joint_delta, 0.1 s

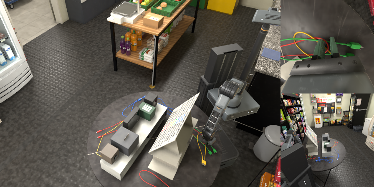R joints 56 51 110 8 39 7, 267 -276 28, -12 32 -94, 94 35 0, 18. Torso joints 520. Base. Camera 1018 -1087 1535, -66 22 -72, 31 95 1

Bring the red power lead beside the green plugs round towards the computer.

R500503499500498499503 B500500500
